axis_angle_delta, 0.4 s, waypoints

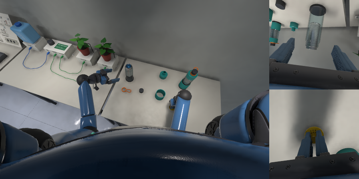R 326 -322 25, 0 0 -100, 5 100 0, 14. L 558 115 176, 46 -73 -50, 85 53 0, 94. Base. Camera 93 -5 850, 44 -3 -90, -7 -100 0

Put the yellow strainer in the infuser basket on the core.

right position: 0.9 0.8 4.7; rotation: -0.14 -0.55 0.83 0.6; gripper: 0.0
left position: 0.0 0.0 0.0
base: 0.0 0.0 0.0
